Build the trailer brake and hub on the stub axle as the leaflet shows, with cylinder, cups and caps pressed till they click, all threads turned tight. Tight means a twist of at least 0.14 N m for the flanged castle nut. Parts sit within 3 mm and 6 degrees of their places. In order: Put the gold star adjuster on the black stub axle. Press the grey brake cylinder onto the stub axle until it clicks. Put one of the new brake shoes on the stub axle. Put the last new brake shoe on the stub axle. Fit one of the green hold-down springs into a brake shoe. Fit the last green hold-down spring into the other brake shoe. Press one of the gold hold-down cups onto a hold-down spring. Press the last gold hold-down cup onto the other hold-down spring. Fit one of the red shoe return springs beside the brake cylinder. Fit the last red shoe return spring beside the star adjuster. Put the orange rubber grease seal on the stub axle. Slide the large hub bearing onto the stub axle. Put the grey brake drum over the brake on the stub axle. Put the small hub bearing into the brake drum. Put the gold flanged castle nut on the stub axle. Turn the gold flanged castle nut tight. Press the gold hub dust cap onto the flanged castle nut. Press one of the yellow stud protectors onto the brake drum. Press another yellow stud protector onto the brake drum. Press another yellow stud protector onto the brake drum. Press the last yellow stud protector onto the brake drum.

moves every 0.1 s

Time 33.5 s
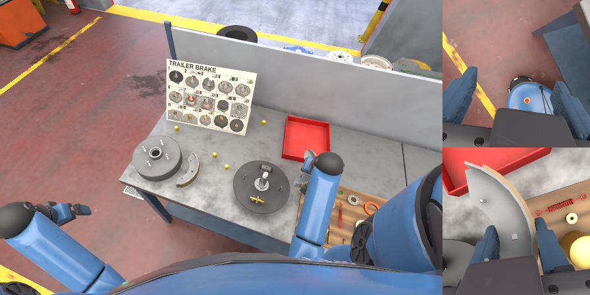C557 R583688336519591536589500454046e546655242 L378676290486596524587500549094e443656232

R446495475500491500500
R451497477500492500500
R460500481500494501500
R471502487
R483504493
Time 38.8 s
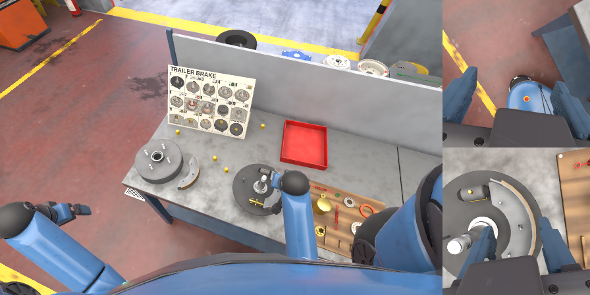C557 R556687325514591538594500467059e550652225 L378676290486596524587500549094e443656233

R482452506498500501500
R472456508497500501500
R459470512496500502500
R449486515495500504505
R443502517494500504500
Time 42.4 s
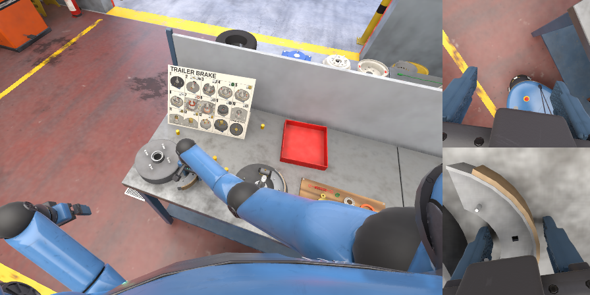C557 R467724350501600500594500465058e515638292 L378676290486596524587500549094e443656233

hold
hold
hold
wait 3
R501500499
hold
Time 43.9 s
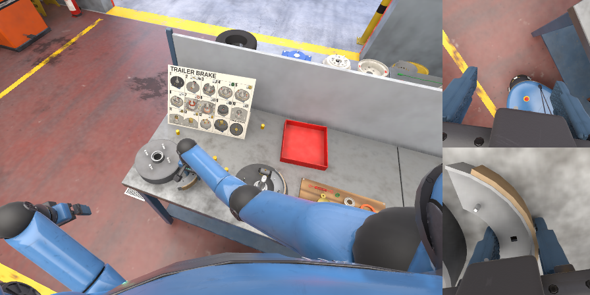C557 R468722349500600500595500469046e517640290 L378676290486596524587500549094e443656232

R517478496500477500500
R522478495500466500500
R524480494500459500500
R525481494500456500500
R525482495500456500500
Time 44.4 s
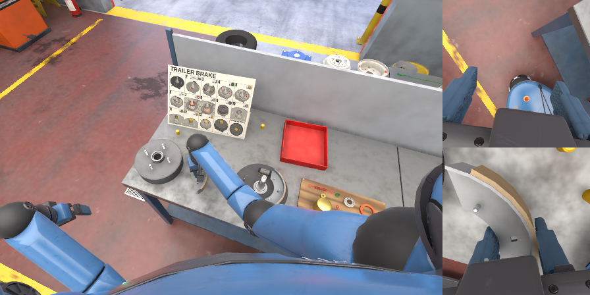C557 R479710347499600501594500534046e527647282 L378676290486596524587500549094e443656233

R524482495500456499500
R524482494500455499500
R524482494500455500500
R525483494500455500500
R525484494500455499500
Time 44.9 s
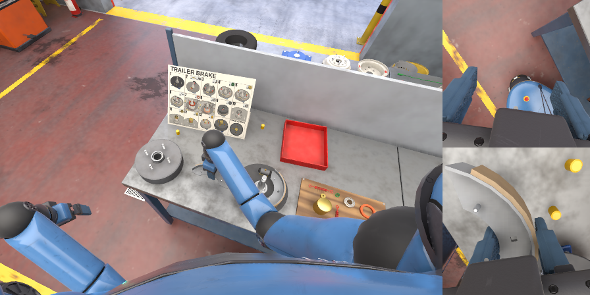C557 R493701343499600501536500593046e535651275 L378676290486596524587500549094e443656232

R524485494500456499500
R524489494500456500500
R524493494500455500500
R524496495500455500500
R524498494500455499500
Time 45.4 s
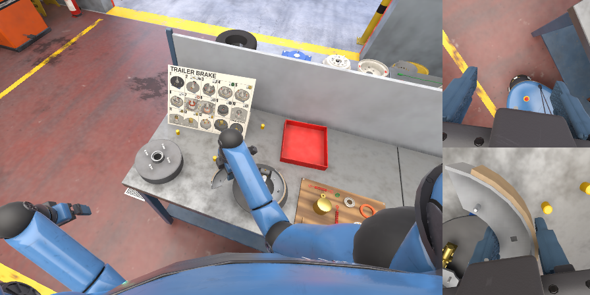C557 R505696340499600500460499592046e541653269 L378676290486596524587500549094e443656232

R525498493500456499500
R525498494500459500500
R524500494500467500500
R521502495500476500500
R514504496500487499500
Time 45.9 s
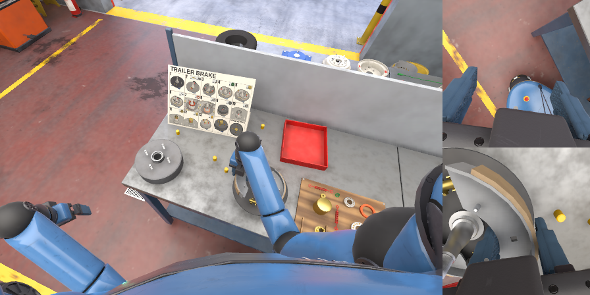C557 R520696337499600500408499538046e545655263 L378676290486596524587500549094e443656232

R507503498500496499500
R503502499
hold
hold
hold
R499500500500499500500
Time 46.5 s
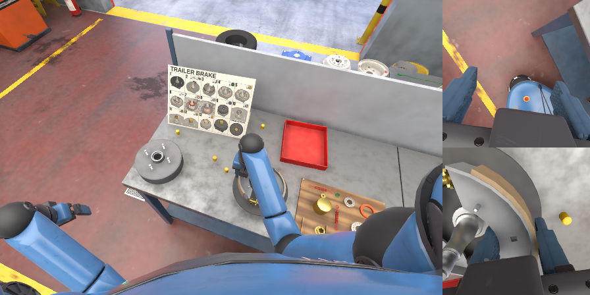C557 R522697336500600500406500535046e546655262 L378676290486596524587500549094e443656232

R499503500
R499509499499499500500
R499514499
R499515500
R500514500
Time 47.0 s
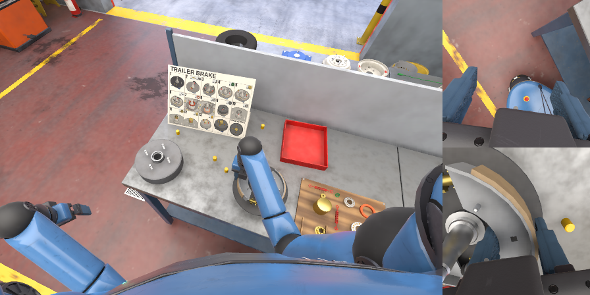C557 R521703336500600498406501533046e546655262 L378676290486596524587500549094e443656232

R500514499
R500514499
R500510500
R500506500
hold
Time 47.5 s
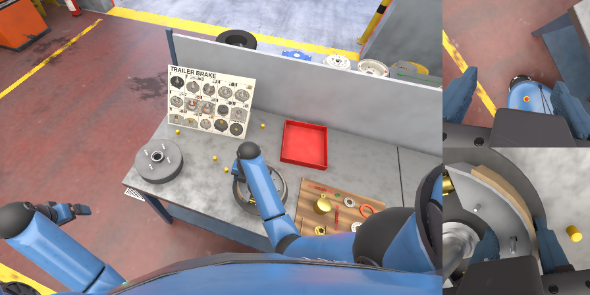C557 R521710336500600499406500533046e546655261 L378676290486596524587500549094e443656232

hold
hold
R500500500500500500514
R500500500500500500509
hold
hold
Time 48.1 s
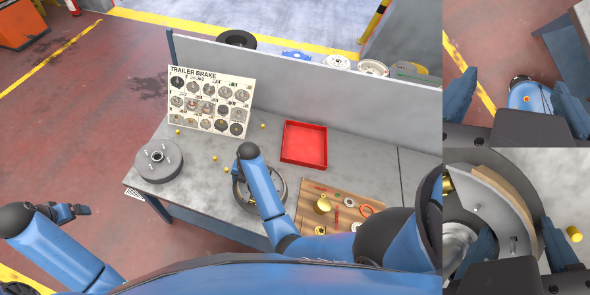C557 R521710336500600499406501533056e546655261 L378676290486596524587500549094e443656233

R500499500
hold
hold
hold
R500493499
R500484499
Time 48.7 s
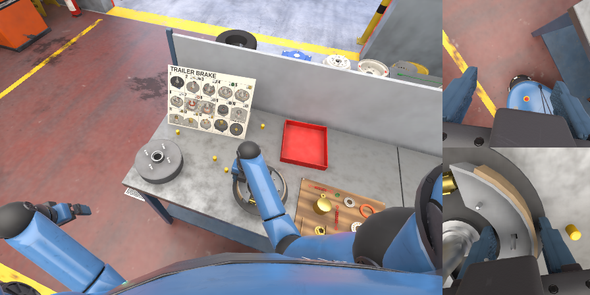C557 R521708336500600499406501533055e546655261 L378676290486596524587500549094e443656232

R501473500
R502462501502500500497
R506454501507501502507
R511450501511503503490
R520452501513508504500
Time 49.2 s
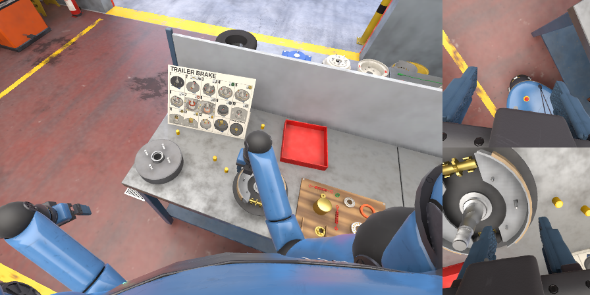C557 R525684337497599512407493536052e547655259 L378676290486596524587500549094e443656232

R529459500514514505500
R540476498509521504493
R549493496503527503494
R555508494497530502500
R557518493493532502495
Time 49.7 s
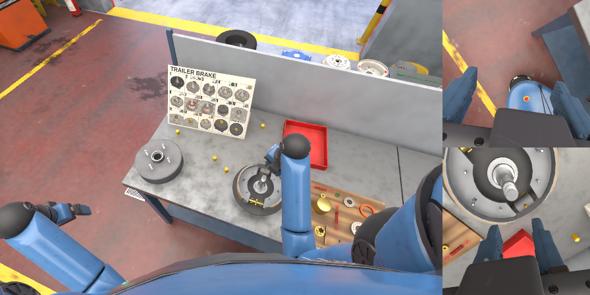C557 R550678335499598521434484573034e549656251 L378676290486596524587500549094e443656233

R557523492492532502500
R557524492492532502500
R557524491491532502500
R557524491491532502500
R556524492493533502500
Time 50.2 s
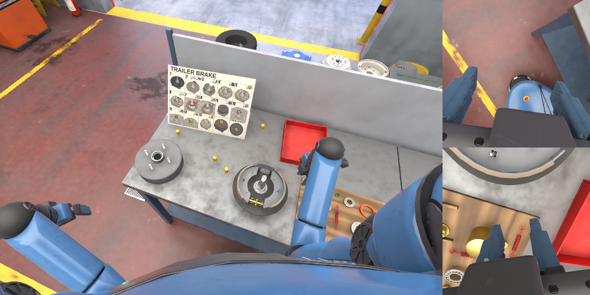C557 R580691330501600505488495599034e551655256 L378676290486596524587500549094e443656233

R556524492495533502503
R556524492497532501500
R556524493498531500500
R554523494499529499500
R551521494500526499503
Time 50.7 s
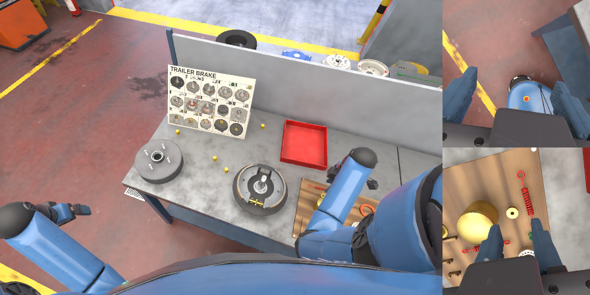C557 R610704327499600500544500590037e559654264 L378676290486596524587500549094e443656233

R544518495500519499495
R535514496500512499500
R523510497
R513506498
hold
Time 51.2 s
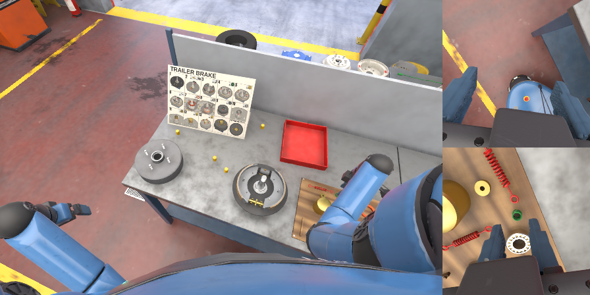C557 R624710325500600500557500582032e567652268 L378676290486596524587500549094e443656232

hold
hold
hold
R501500500
R501500501
hold
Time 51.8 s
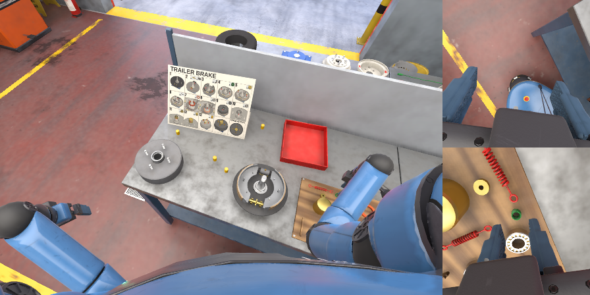C557 R624710325500600501557500582032e567652269 L378676290486596524587500549094e443656233

hold
hold
R500507500500501500500
R500515500
R499521499
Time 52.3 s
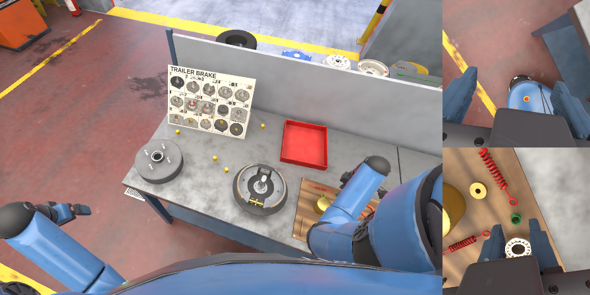C557 R624714325500600500558500582032e568652269 L378676290486596524587500549094e443656233

R500524499499500500500
R500518500
R500510501
R500504500
hold
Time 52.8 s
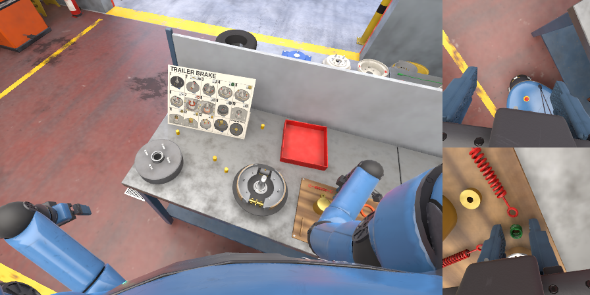C557 R624721325500600499558501582032e568652269 L378676290486596524587500549094e443656232

hold
R500499500500500500468
R500500500
R500500500
hold
hold
